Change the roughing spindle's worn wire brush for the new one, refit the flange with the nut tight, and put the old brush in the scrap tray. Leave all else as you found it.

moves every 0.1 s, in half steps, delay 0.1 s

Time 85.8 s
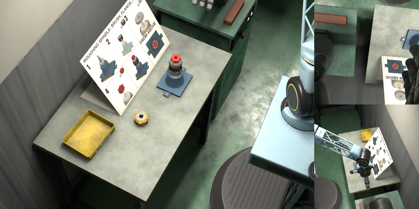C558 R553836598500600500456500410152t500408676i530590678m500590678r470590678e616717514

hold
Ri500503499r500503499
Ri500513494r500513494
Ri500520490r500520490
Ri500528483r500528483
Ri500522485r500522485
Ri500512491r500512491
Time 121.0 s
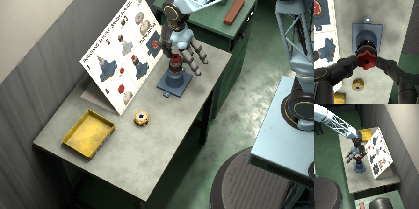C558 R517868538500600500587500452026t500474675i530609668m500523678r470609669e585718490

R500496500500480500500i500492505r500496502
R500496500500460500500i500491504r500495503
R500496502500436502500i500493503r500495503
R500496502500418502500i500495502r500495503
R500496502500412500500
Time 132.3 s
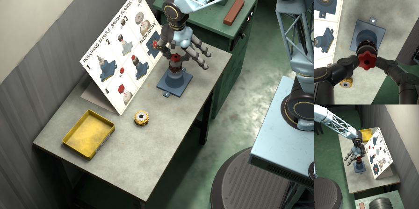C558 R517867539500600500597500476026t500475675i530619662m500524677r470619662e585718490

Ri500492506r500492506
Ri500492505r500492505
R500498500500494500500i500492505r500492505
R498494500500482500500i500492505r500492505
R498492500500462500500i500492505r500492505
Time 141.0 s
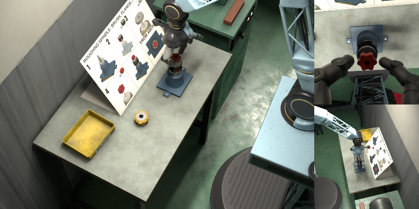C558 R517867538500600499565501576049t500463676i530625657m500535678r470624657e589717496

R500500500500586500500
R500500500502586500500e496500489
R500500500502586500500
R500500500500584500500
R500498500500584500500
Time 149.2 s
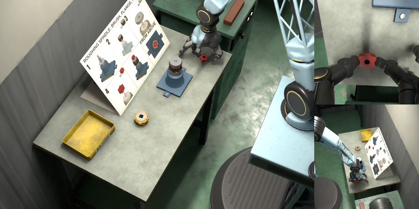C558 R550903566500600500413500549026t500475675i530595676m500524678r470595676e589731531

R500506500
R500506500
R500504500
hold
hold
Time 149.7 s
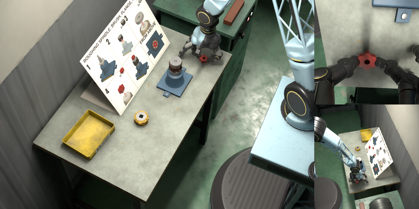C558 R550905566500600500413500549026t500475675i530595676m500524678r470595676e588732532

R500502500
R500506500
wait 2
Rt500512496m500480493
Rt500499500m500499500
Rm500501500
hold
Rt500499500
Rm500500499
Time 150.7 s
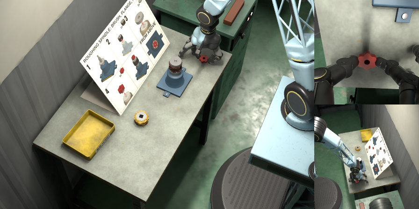C558 R550905566500600500413500549030t500473675i530595676m500527678r470595676e588732532

Rt500495500i500502499m500504500r500502499
Rt500492500i500515492m500507500r500515492
Ri500517491r500517491
Rt500496500i500516490m500503500r500516490
Ri500515489r500515489
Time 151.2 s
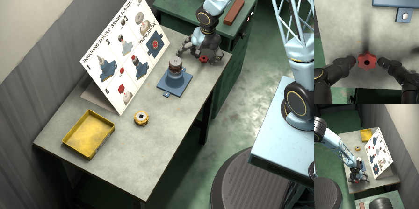C558 R550905566500600500413500549044t500466675i530609669m500533678r470609669e588732533

Ri500513490r500513490
R500488500t500497500i500509493m500502500r500509494
R500464498i500505496r500505496e528480483
R500446498t500496500m500504500r500502498
R500442500t500497500
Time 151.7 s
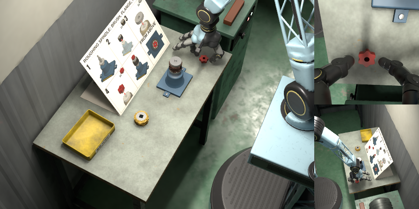C558 R549900566500600500413500549048t500463675i530623658m500534678r470623658e590730531

R498458500
R500480500
Rm500501500r500501500
hold
hold
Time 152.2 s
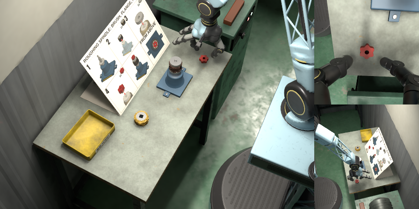C558 R549893566500600500413500549053t500461675i530624657m500537678r470625656e595726525

hold
hold
R502500500
R502502500
hold
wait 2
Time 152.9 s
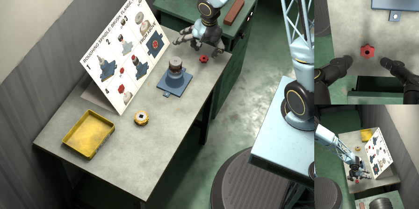C558 R550893566500600500413500549053t500461675i530624657m500537678r470625657e595726526

R496462497t500497500m500503500
R491424492m500502500
R488408490t500495500m500505500
R484416487
R470430476
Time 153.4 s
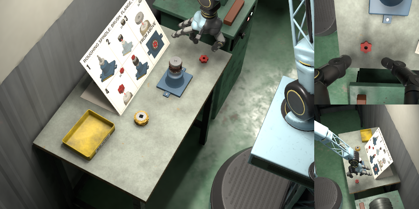C558 R548878564500600501413500549060t500458675i530624657m500541678r470625657e601720516

R456442461
R447448455
R447452455
R442466450
R434484449
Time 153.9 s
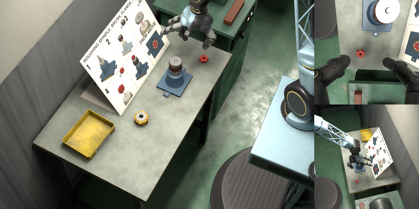C558 R535863554500600501413500549063t500456675i530624657m500543678r470625657e603715504

R431496446
R437500445
R455506459
R476516477
R485524485
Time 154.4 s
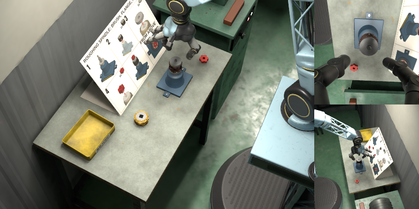C558 R520863541501600501413500549063t500456675i530624657m500543678r470625657e597716502

R487522485
R490512490
R498504498
hold
hold
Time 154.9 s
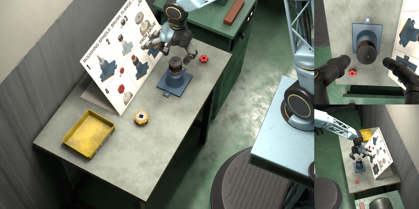C558 R518867539500600500413500549063t500456675i530624657m500543678r470625657e594718504

R500508500m500499500
R500518500m500499500
R500522500
R498520502t500501500m500499500
R500514500t500503500i500499501m500496500r500499501
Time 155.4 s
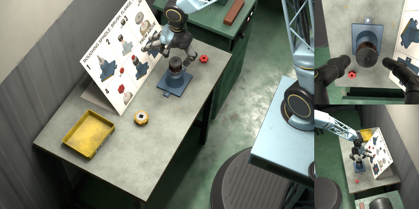C558 R518870539500600500413500549063t500456675i530624657m500542678r470625657e592719505

R500510500t500501500i500501500m500499500r500499500
R500508500t500502500i500500501m500497500
R500508500t500500501i500500499m500501500r500501499
hold
Ri500501499m500501500
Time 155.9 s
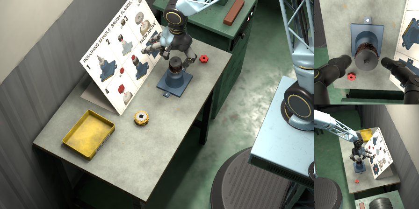C558 R518873539500600500413500549059t500458676i530623658m500540678r470625657e590720507

hold
R500500500
Rt500502499m500498500
Rt500506499m500495500
hold
Rt500505500m500495500
Rt500504500m500495500
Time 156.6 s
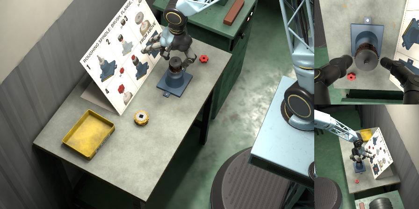C558 R518873539500600500413500549053t500461676i530624657m500537678r470625657e590720507

Rt500504500m500495500
Rt500504500m500501500
Ri500499501m500494499r500499501
Rt500504499i500496504m500492498r500495504
Rt500504499i500494505m500490498r500494505
Rt500505499i500494505r500494505
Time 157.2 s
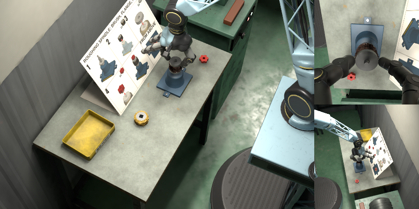C558 R518873539500600500413500549044t500466676i530623659m500533678r470622659e590720507

Rt500505499m500491498r500494505
Rt500506499i500495504m500490498r500494505
Rt500507499i500494504m500489498r500494504
R500496500t500508498i500494504m500487497
R500492500t500509498i500495503m500486497r500497502
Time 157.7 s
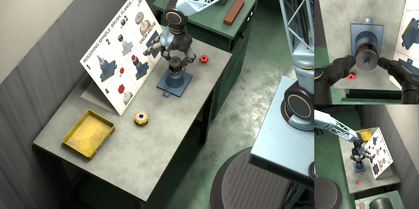C558 R518873539500600500413500549042t500467676i530614666m500532678r470613666e590720507

R500488500i500496503m500485496r500496503
R500486500t500510498i500495503m500484496r500495503
R502486500t500512497i500495503m500483495r500495503
R502486500i500496503m500482495r500496502
R500486500t500513496i500496502m500481494r500496502
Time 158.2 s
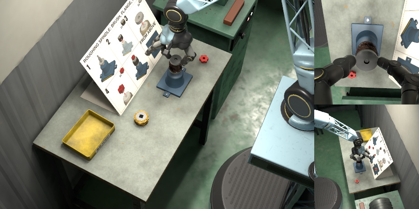C558 R518870539500600500413500549041t500467676i530607670m500531678r470607670e592719505

R500486500t500514496i500496502m500479494r500496502
R500482500m500478493r500496502
R500480500t500515496i500497502m500477493r500496502
R502486500t500516495i500496502m500476492r500496502
Ri500496502m500475492r500496502
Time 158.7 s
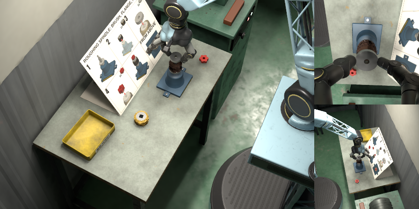C558 R518865539500600500413500549040t500467675i530602673m500531678r470601673e594717503

Rt500517495i500496502m500474491r500496502
hold
R502498502i500497502r500497502
R510494510
R519488518
R524486523
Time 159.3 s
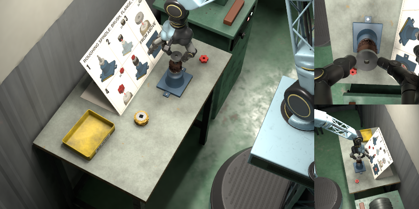C558 R519865540500600500413500549040t500468675i530596676m500531677r470596676e595717503

R526490525
R533498531
R542504536e520498510
R547506540
R549506540
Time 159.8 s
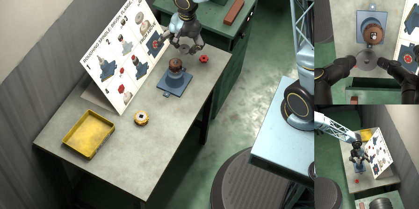C558 R527863547500600500413500549040t500468675i530596676m500531677r470596676e600716503

R549508540
R547512542
R543526541
R542542536
R541550532
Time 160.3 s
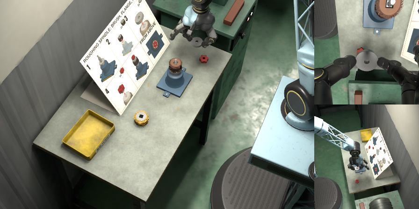C558 R540867558500600500413500549040t500468675i530596676m500531677r470596676e603716507

R539550528
R527552519
R513552509
R506554503
R506552501
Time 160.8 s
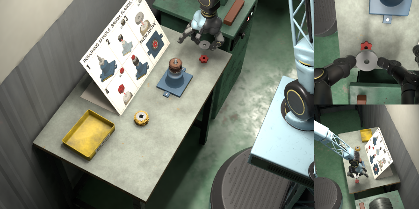C558 R548882565500600500413500549040t500468675i530596676m500531677r470596676e600721517

R506552503
R506550503
R504540503
R502528500
R500524500
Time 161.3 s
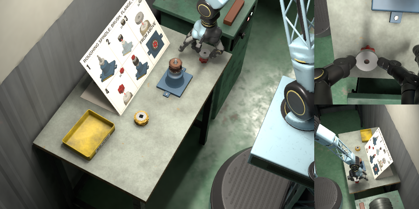C558 R550895565500600500413500549040t500468675i530596676m500531677r470596676e594727526

R500522500
R500516500
R500508498
R500504500
R500504500
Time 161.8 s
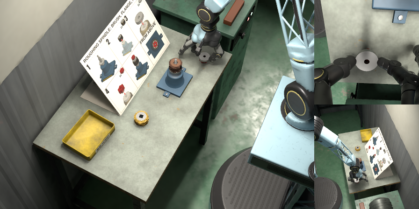C558 R550900565500600500413500549040t500468675i530596676m500531677r470596676e591729529

R500504500
R500504500
hold
hold
Rt500513496m500480494r500499500
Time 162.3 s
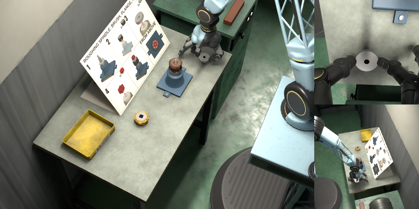C558 R549902565500600500413500549040t500468675i530596676m500531677r470596676e590730530

Rt500504499m500493499
Rt500499500m500500501r500501500
Rm500501500r500501500
Rt500499500
Rm500500499
Rt500497500m500502500
Rt500493500i500510495m500507500r500509495
Rt500492500i500517490m500507500r500517490
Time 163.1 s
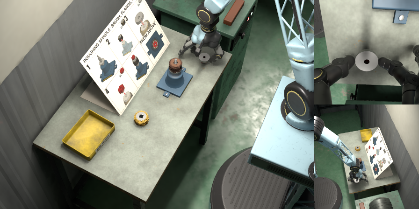C558 R549902565500600500413500549046t500464676i530596676m500534678r470596676e590730530

Rt500495500i500517490m500505500r500520487
Ri500515490r500516489
Ri500513490r500512491
R500498500t500498500m500502500r500508494
R500480500t500497500i500505495m500503500r500506495
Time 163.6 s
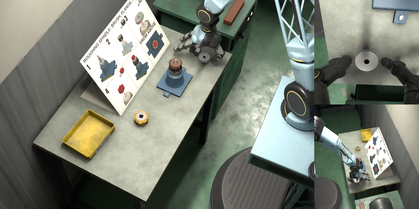C558 R549902565500600500413500549058t500459675i530620662m500539678r470620661e590730530

R500462500t500498500i500505496m500502500
R500454498t500496500m500504500
R498460498i500503497
R498476500i500504496
R500490500i500504496
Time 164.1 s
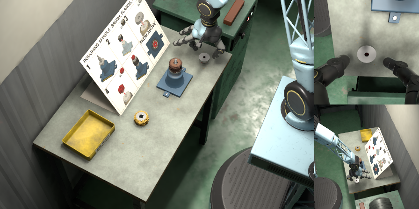C558 R549892565500600500413500549066t500455675i530621661m500544678r470624657e595725524

Ri500503497
Ri500503497
Ri500505495
Rt500492503i500501499m500507502r500496504
Rt500477505i500494504m500522504r500485512
Rt500463503i500483512m500531503r500473518
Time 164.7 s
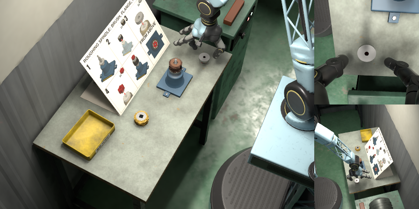C558 R549892565500600500413500549075t500450677i530618663m500548679r470623658e595725524

Rt500462498i500476513m500537498r500475516
Rt500476496r500480510
Rt500487497m500515497r500489505
Rt500492497i500496500
Rt500495499i500498501
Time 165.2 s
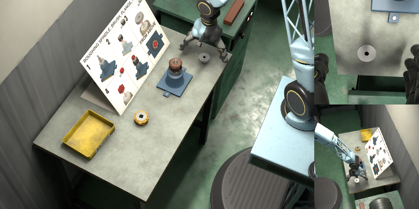C558 R549892565500600500413500549152t500410677i530592677m500590678r470592678e595725524

R500496500t500500499i500497501m500498500r500497500
R498478500t500501500m500499500r500498500
R494458497t500507502i500496501m500497501r500497501
R493448497t500501500i500498500m500498500r500498500
R491446496t500503499i500496499m500496499r500495500e528480471
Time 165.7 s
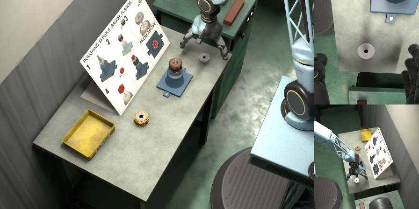C558 R549886565500600500413500549152t500411677i530588679m500588679r470588678e598723521

R491446496i500497499m500497499
R491448494t500504499i500496499m500496499r500496499
R480456486i500495500m500495500r500496500
R470464478t500505500i500495500m500494500r500496500
R465468471t500507500i500495500m500495500r500495500
